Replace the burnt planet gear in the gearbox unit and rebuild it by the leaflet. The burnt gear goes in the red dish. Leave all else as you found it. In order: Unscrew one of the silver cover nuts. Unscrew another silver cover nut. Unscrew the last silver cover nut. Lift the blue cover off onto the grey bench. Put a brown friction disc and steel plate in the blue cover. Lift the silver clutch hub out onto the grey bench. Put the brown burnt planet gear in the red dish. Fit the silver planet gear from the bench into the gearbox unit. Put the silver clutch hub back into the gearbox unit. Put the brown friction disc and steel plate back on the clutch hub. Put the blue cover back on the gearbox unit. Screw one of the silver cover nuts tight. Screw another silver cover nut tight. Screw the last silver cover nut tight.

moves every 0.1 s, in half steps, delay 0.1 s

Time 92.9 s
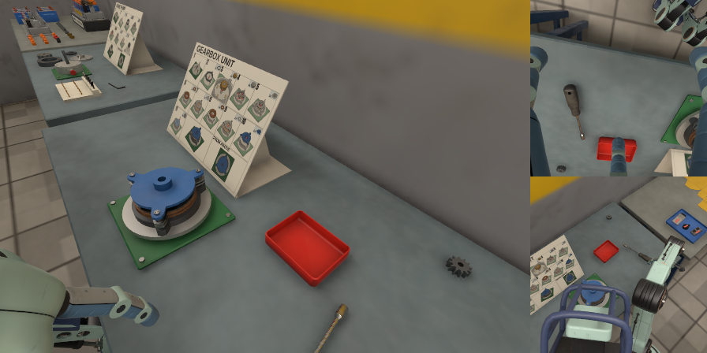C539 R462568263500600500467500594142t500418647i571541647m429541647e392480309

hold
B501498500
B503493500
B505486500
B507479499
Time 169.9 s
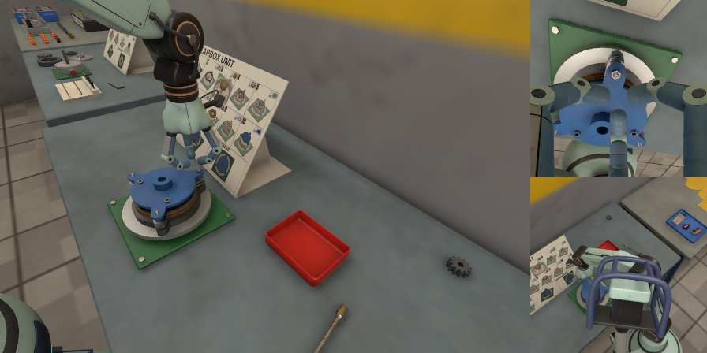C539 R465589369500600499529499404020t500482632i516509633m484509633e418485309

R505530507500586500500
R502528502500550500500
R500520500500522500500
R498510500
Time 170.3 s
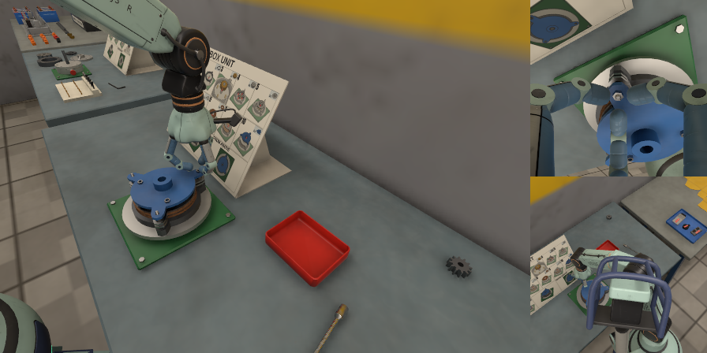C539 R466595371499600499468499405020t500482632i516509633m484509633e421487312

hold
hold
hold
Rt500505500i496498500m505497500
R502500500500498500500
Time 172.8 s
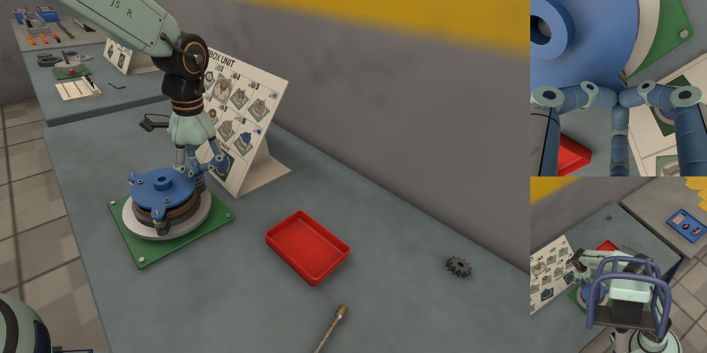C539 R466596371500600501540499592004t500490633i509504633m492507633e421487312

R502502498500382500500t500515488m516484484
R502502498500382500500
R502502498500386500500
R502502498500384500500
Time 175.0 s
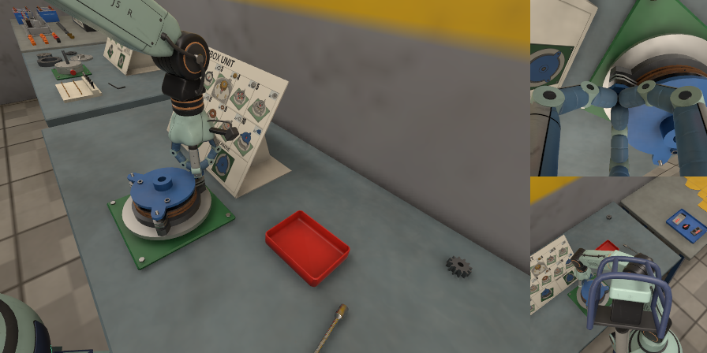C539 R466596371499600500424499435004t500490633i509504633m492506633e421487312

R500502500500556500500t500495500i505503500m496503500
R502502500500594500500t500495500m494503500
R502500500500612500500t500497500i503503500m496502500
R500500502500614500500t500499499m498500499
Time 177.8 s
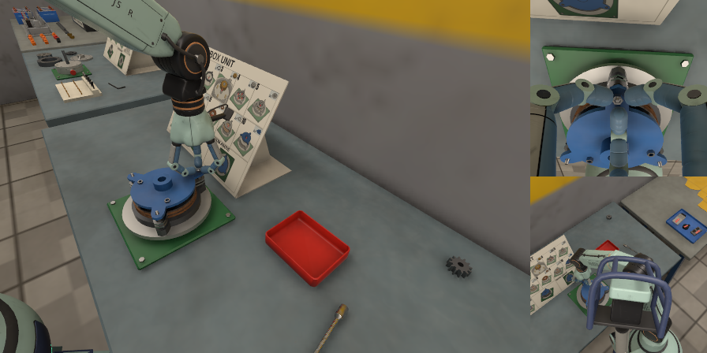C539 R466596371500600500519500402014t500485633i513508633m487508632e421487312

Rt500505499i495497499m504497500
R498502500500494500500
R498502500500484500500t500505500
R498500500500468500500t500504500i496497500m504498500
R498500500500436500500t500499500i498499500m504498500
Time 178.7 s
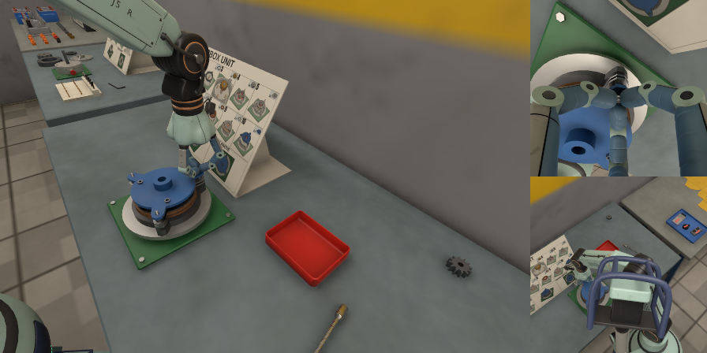C539 R466596371500600500570500428005t500489633i509505633m491505633e421487312

R500500500500386500500t500505497
R500500500500386500500
R500500498500388500500
R500500498500388500500i492497495
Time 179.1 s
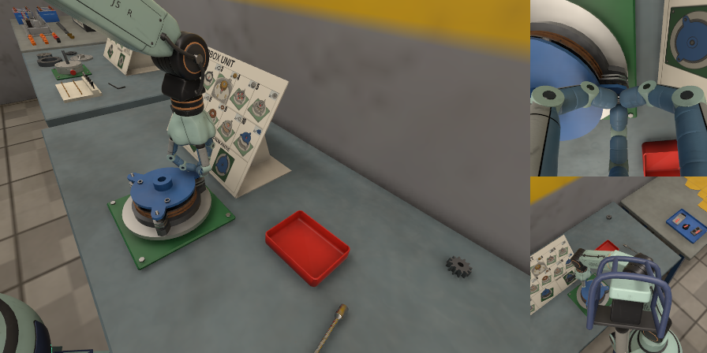C539 R466596371500600500599500516005t500490632i509505633m491505633e421487312

R500500500500386500500
R500500500500386500500
R502502500500390500500
R500502500500388500500
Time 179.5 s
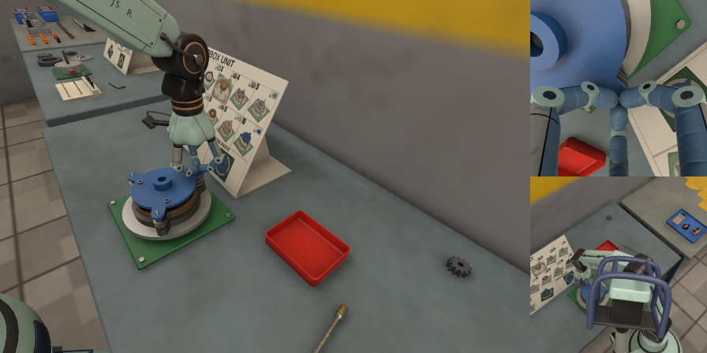C539 R466596371500600500552499585005t500490632i509505633m491505633e421487312

R500502500498386500500
R500500500498388500500
R500500500500388500500
R500500500500388500500
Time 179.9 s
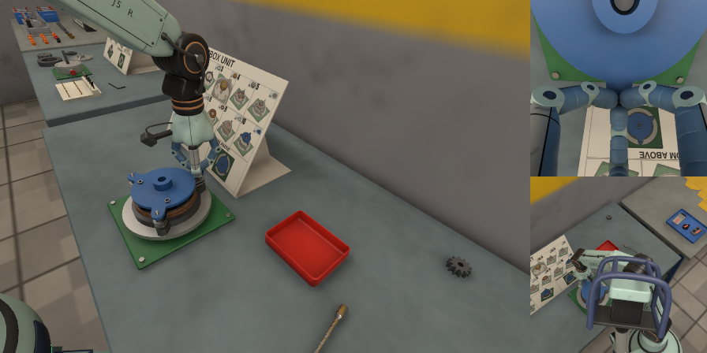C539 R466596371500600500481500598005t500490632i509505633m491505633e421487312

R500500500500386500500
R500500500500386500500
R498500498500386500500
R498500498500384500500
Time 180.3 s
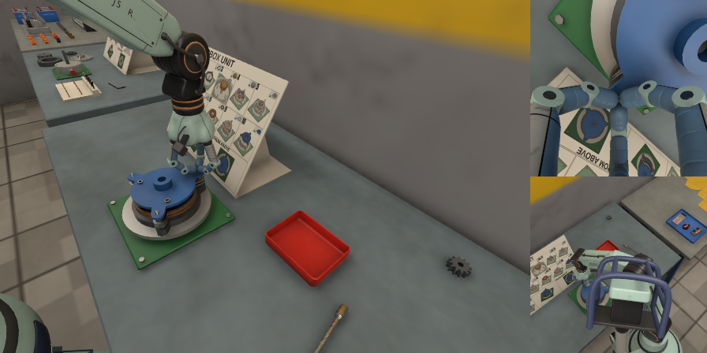C539 R466596371500600500414500552005t500490632i509505633m491505633e421487312

R500502498500388500500
R500502498500386500500
R498500498500394500500
R498500498500432500500
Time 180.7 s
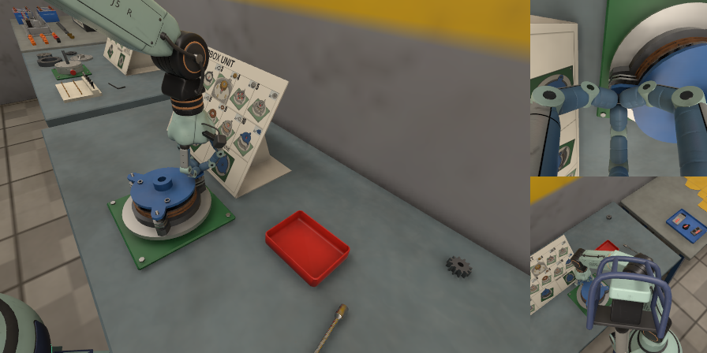C539 R466596371500600500408500460005t500490632i509505633m491505633e421487312

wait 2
Rt500506496i492498495m506495495
Rt500504497i494498496m504496497
Rt500501499i498499499m502499499
R500500498500504502500t500499500i501501500m499501500
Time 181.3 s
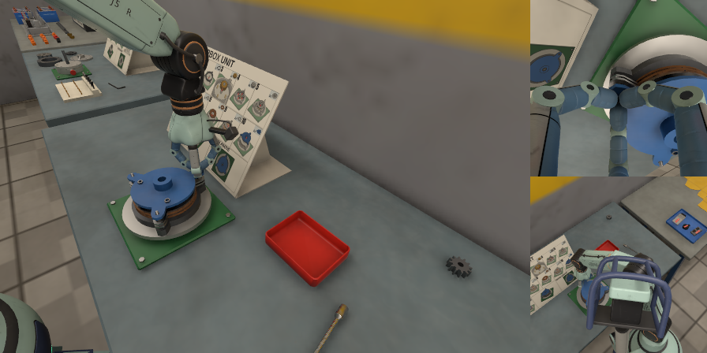C539 R466595371500600500425500434005t500490633i509505633m491505633e421487312

R500500500500510502500t500497500i503502500m497502500
R500500500500522500500t500496500i504503500m496503500
R500500502500558498500i504502500
R500500502500594500500m498501500
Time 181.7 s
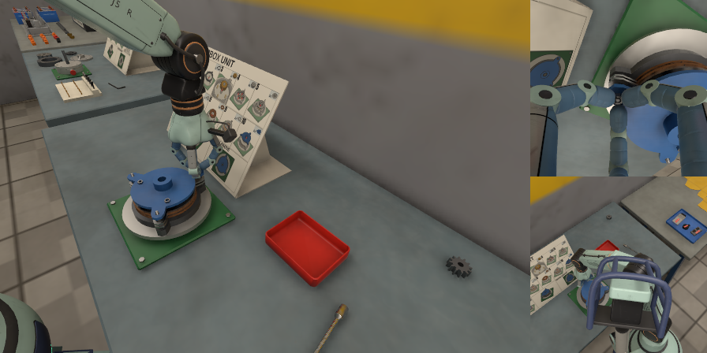C539 R466596371499600500419499441009t500487633i511506633m489506632e421487312

R500502500500612500500
R500502500500612500500
R500500500500612500500
R500500500500614500500
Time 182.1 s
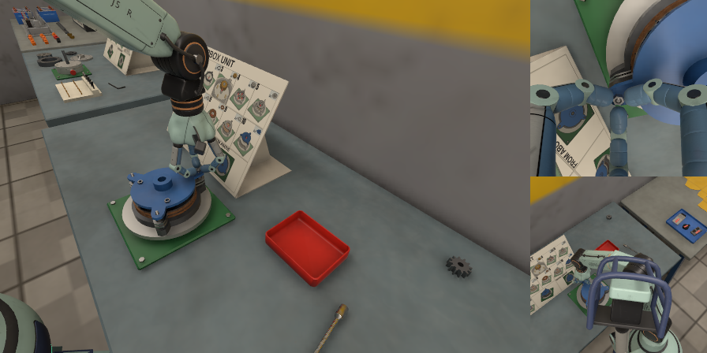C539 R466596371500600500403500524014t500485633i513507633m487507633e421487312

R500498500500614500500
R498498500500614500500
R498500500500616500500
R500502498500614500500
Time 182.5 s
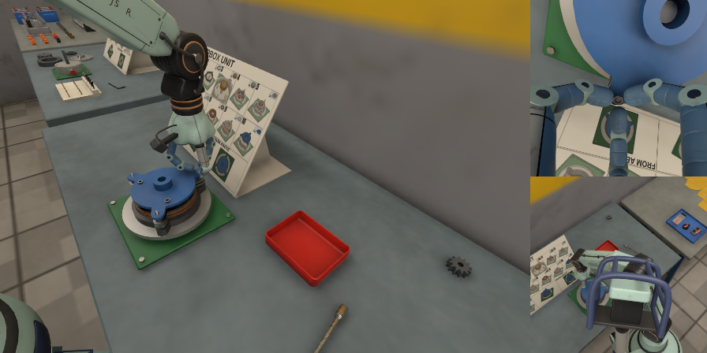C539 R466595371500600500455500589014t500485633i513507633m487507633e421487312

R500500498500614500500
R500500500500616500500
R500500502500614500500
R502500502500616500500
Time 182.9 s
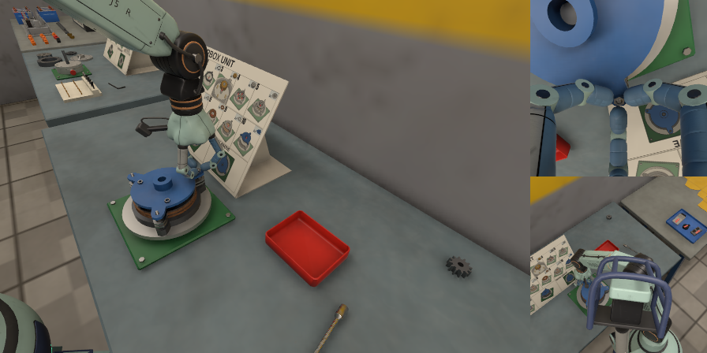C539 R466596371501600500539500592014t500485633i513507633m487507633e421487312

R502500500500612500500
R500500500502614500500
R498500500502616500500
R500500498500616500500
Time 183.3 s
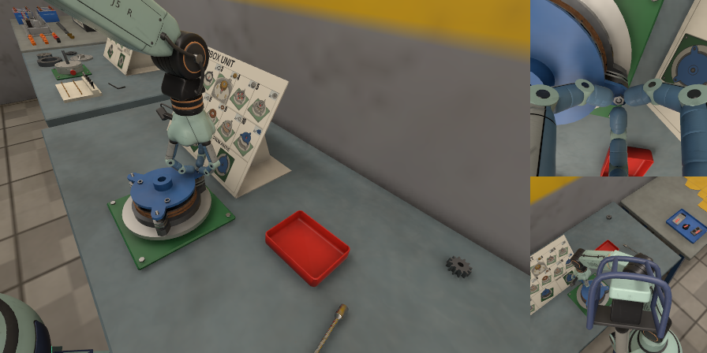C539 R466596371501600500595499532014t500485633i513507633m487507633e421487312

R500500500500614500500
R500500502500614500500
R500500500500614500500
R500500500500616500500
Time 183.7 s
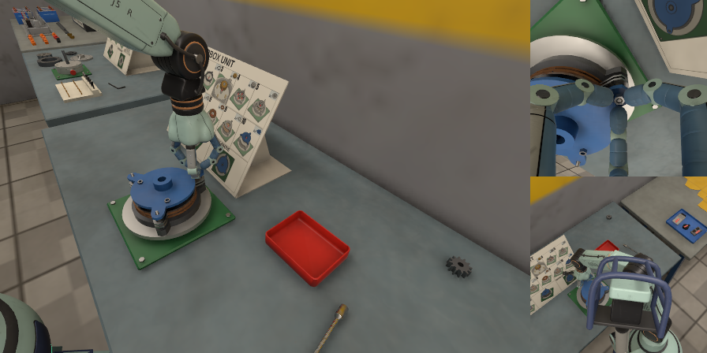C539 R465596371500600499586500449014t500485633i513507633m487507633e421487312

R500500500500616500500
R500502500500606500500
R502502498500566498500
R500500498500524498500
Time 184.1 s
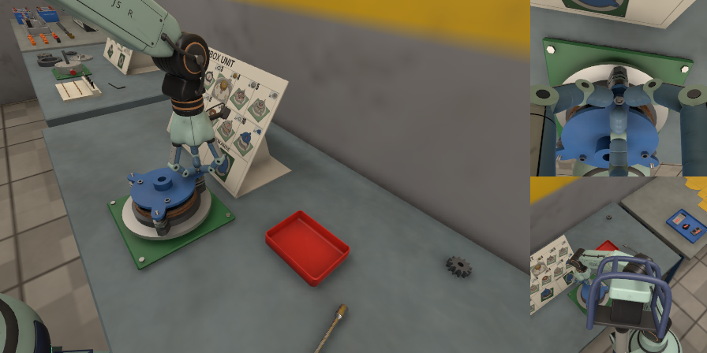C539 R465596371500600500523500403014t500485633i513507633m487507633e421487312

R500498500500504500500
hold
Rt500505500i495498500m504498500
R498500500500498500500
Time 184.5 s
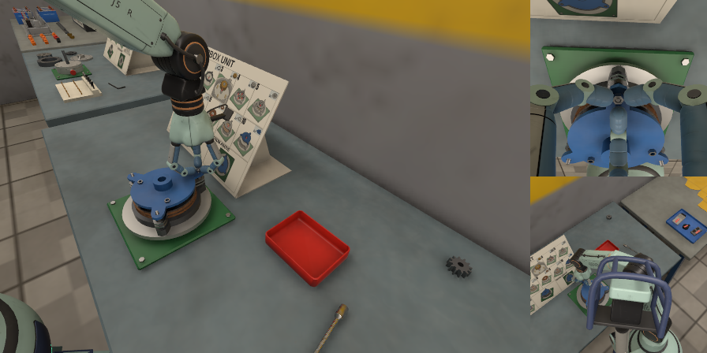C539 R466596371500600499519499402014t500485633i513507633m487507633e421487312

R498500502500494500500t500505500m504498500
R500500502500484500500i495497500m504497500
R500500500500468500500t500499500i500499500m504497500
R500500500500436500500t500500499i499499499m501500499
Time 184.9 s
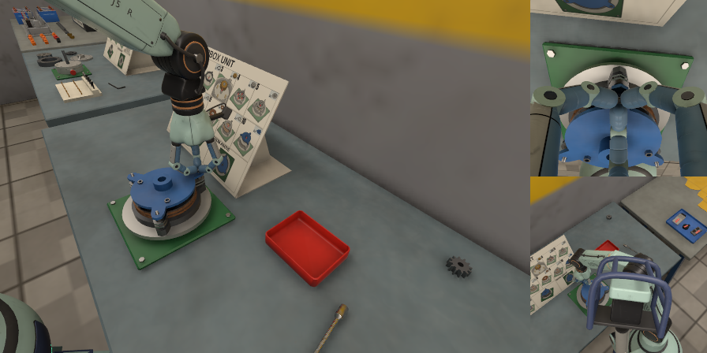C539 R466595371500600499527499404005t500490633i509506633m491505633e421487312

R500500500500404500500t500503498i497497497m504499497
R500500502500390500500t500505497i494496495m505498495
R500500502500388500500i493495495m506497495
R500500500500388500500t500505497i493496495m507495495
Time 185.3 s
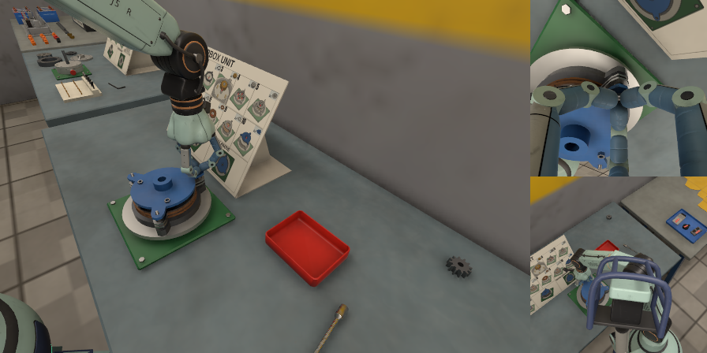C539 R465595371500600499583499445005t500490632i509506633m491505633e421487312

R500500500500386500500i492495494m507495494
R500500500500386502500
R500500500500388502500
R500500500500386500500i492496494
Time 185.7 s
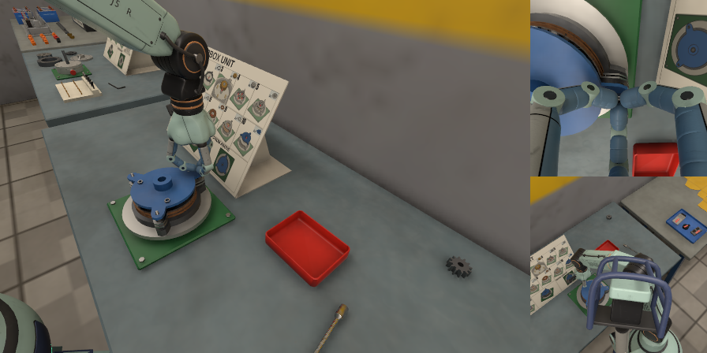C539 R466595371500600500596500527004t500490632i509506633m491505633e421487312

R498500500500386498500
R498500500500386500500
R500502500498388500500
R500502500500386500500
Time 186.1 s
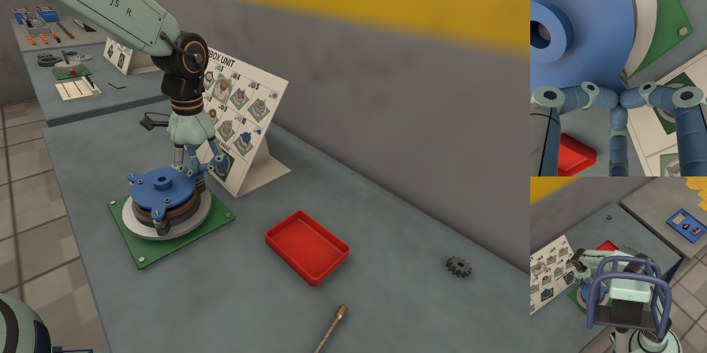C539 R466595371500600500543500590004t500490632i509506633m491505633e421487312

R500502500500388500500
R500502500500388500500
R500502500500388500500
R500502500500388500500
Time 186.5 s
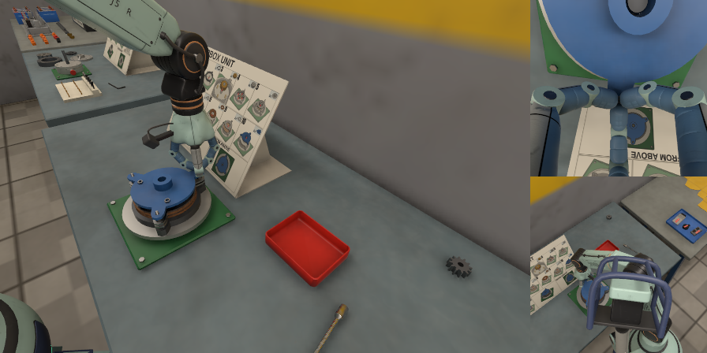C539 R466595371500600501460499592004t500490632i509506633m491505633e421487312

R500502500498388500500
R498502500498386500500
R498502500500386500500
R498502500500386500500
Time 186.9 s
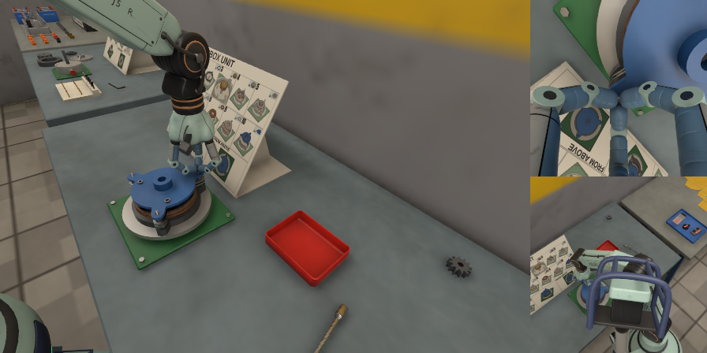C539 R466595371500600500405500531004t500490632i509505633m491505633e421487312

R500502500500386500500t500506496i492497495m507494494
R500502500500388500500
R500502500500396500500
R500502500500432500500
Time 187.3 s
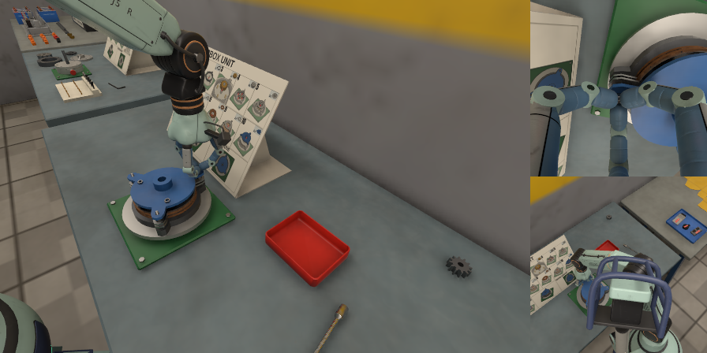C539 R466595371500600500414500449004t500490632i509505633m491505633e421487312

hold
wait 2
Rt500503498i496499497m503497497
R498502500500504500500t500499500i499500500m501500500
R498502500500510500500t500498500i502501500m498501500
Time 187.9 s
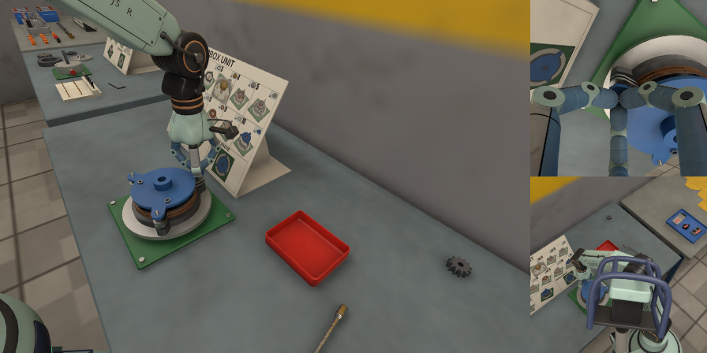C539 R466595371500600500425500433005t500490632i509505633m491505633e421487312

R500500500500520500500t500495500i504502500m496502500
R500500500500558500500
R500500500500594500500i503502500m497502500
R500500500500610500500
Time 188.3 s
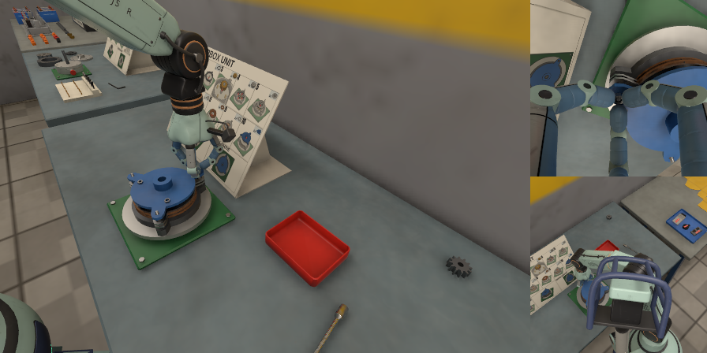C539 R466595371500600500413500452011t500486632i511507633m488507633e421487312

R500500500500616500500
R500500502500614500500
R500500502500612500500
R500500500500616500500
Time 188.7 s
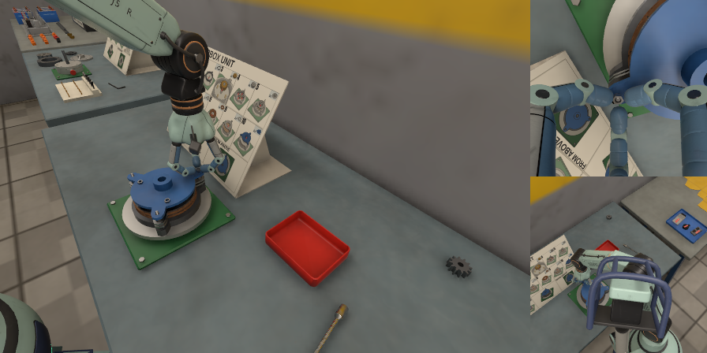C539 R466595371500600500406500533014t500485632i513508633m487508633e421487312

R500500500500616500500
R500500500500614500500
R500502500500612500500
R500500500500614500500
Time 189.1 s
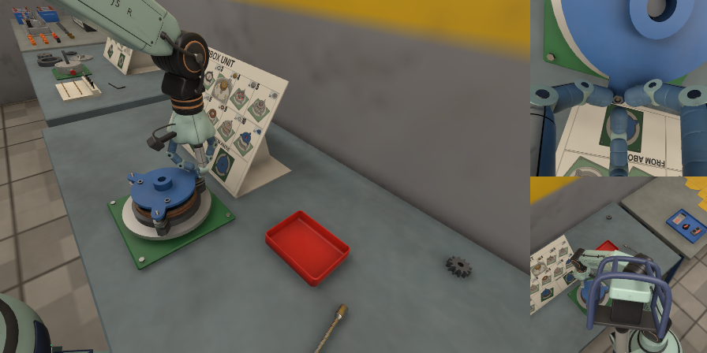C539 R466595371500600500464500593014t500485632i513508633m487508633e421487312

R500500500500614500500
R500500500500616500500
R498500498500614500500
R500500498500614500500
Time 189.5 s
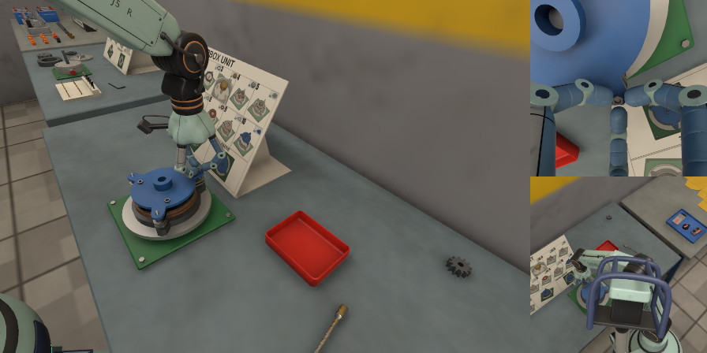C539 R466595371500600500547500588014t500485632i513508633m487508633e421487312

R500500500500616500500
R502500500500616500500
R502500500500614500500
R500500500500614500500
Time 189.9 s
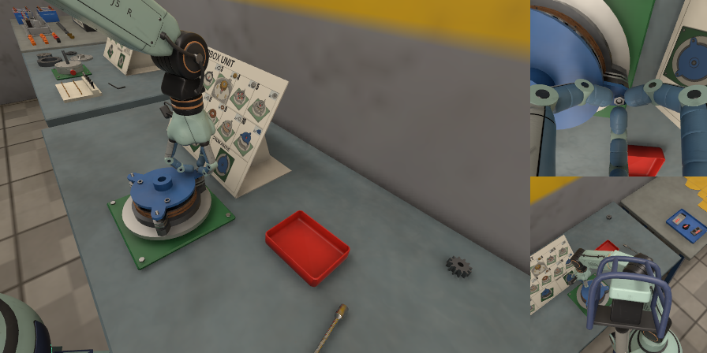C539 R466595371500600500595500532014t500485632i513508633m487508633e421487312

R500500500500616500500
R500498500500612500500
R500498500500612498500
R500500502500616498500
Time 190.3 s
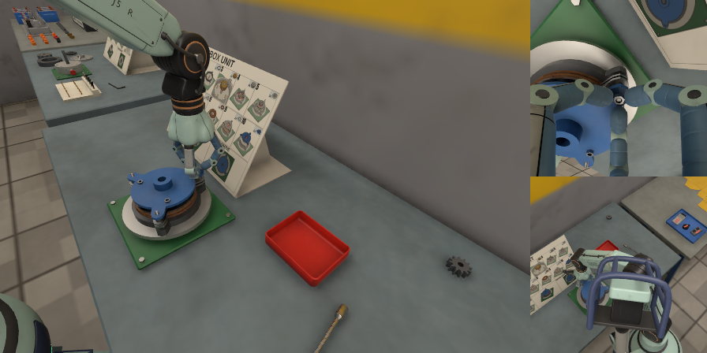C539 R466595371500600499581500441014t500485632i513508633m487508633e421487312

R500500502500606500500
R500500500500566500500
R500500500500526500500
hold
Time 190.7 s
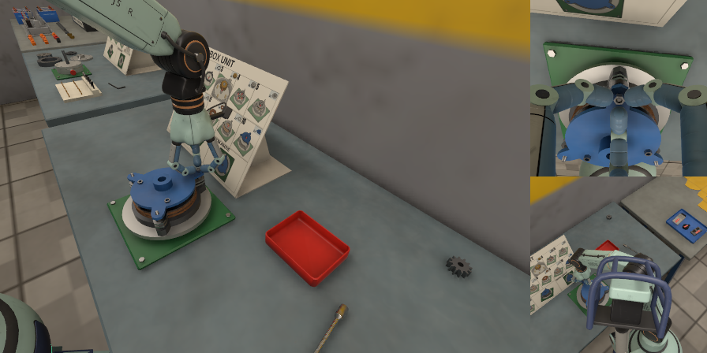C539 R466595371500600499522499402014t500485632i513508633m487508633e421487312

hold
R500500498500498500500t500505500i496497500m504497500
R500500498500494500500
R500500498500484500500t500505500i496497500m504497500
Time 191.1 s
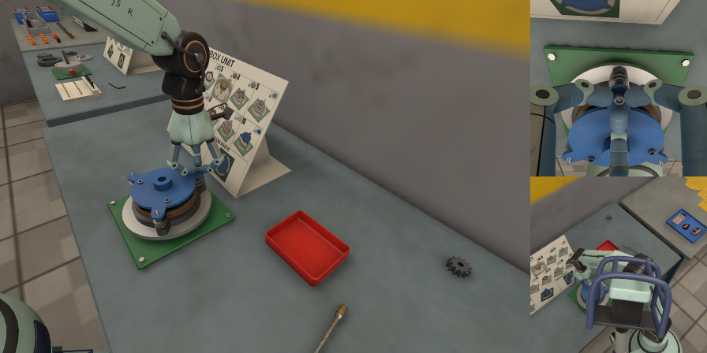C539 R466595371500600499520499402013t500486632i512508633m487507633e421487312

R500502500500468500500t500504500i495497500m505497500
R500502500500434500500t500499500i495497500m505498500
R498500498500404500500t500501499i499499499m501499499
R498502498500388500500t500503497i496498496m504498496
